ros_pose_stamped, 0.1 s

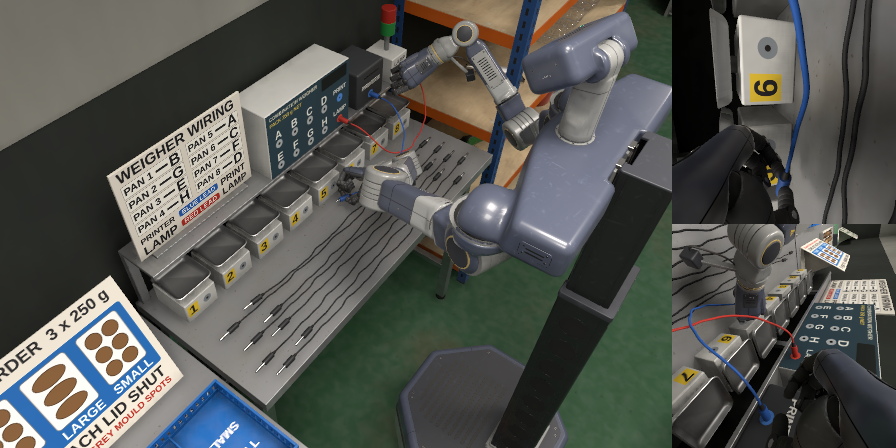R 596 -299 278, 71 -7 -70, 0 100 -10, 9, tips 18 30 106, 18 64 108, 6 43 74, -10 40 66, -21 39 60. L 593 -43 28, 26 66 -71, -93 37 0, 2, tips 17 -34 106, 18 -59 108, 7 -43 67, -10 -40 59, -21 -40 54. Base. Camera -145 917 1236, 42 -53 -74, -79 -62 -1
right_pose: {position: {x: 0.5955, y: -0.2990, z: 0.2776}, orientation: {x: -0.020, y: 0.922, z: -0.044, w: 0.383}}
right_gripper: {position: 0.0086}
right_thumb: {thumb_x: 0.0181, thumb_y: 0.0302, thumb_z: 0.1062}
right_index: {index_x: 0.0175, index_y: 0.0642, index_z: 0.1080}
right_middle: {middle_x: 0.0065, middle_y: 0.0434, middle_z: 0.0741}
right_ring: {ring_x: -0.0103, ring_y: 0.0400, ring_z: 0.0661}
right_little: {little_x: -0.0212, little_y: 0.0389, little_z: 0.0597}
left_pose: {position: {x: 0.5933, y: -0.0426, z: 0.0283}, orientation: {x: -0.517, y: 0.766, z: 0.216, w: 0.316}}
left_gripper: {position: 0.0020}
left_thumb: {thumb_x: 0.0173, thumb_y: -0.0340, thumb_z: 0.1062}
left_index: {index_x: 0.0182, index_y: -0.0586, index_z: 0.1078}
left_middle: {middle_x: 0.0067, middle_y: -0.0433, middle_z: 0.0672}
left_ring: {ring_x: -0.0097, ring_y: -0.0401, ring_z: 0.0594}
left_little: {little_x: -0.0211, little_y: -0.0396, little_z: 0.0538}
base: {forward: 0.0000, left: 0.0000, turn_left: 0.000}

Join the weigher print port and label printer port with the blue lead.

right_pose: {position: {x: 0.5953, y: -0.2989, z: 0.2777}, orientation: {x: -0.020, y: 0.922, z: -0.044, w: 0.383}}
right_gripper: {position: 0.0084}
right_thumb: {thumb_x: 0.0184, thumb_y: 0.0300, thumb_z: 0.1060}
right_index: {index_x: 0.0176, index_y: 0.0633, index_z: 0.1073}
right_middle: {middle_x: 0.0064, middle_y: 0.0435, middle_z: 0.0744}
right_ring: {ring_x: -0.0103, ring_y: 0.0399, ring_z: 0.0661}
right_little: {little_x: -0.0215, little_y: 0.0389, little_z: 0.0597}
left_pose: {position: {x: 0.5930, y: -0.0426, z: 0.0283}, orientation: {x: -0.517, y: 0.766, z: 0.216, w: 0.316}}
left_gripper: {position: 0.0000}
left_thumb: {thumb_x: 0.0176, thumb_y: -0.0410, thumb_z: 0.1030}
left_index: {index_x: 0.0193, index_y: -0.0517, index_z: 0.1045}
left_middle: {middle_x: 0.0067, middle_y: -0.0432, middle_z: 0.0650}
left_ring: {ring_x: -0.0098, ring_y: -0.0411, ring_z: 0.0572}
left_little: {little_x: -0.0211, little_y: -0.0406, little_z: 0.0525}
base: {forward: 0.0001, left: 0.0000, turn_left: 0.000}
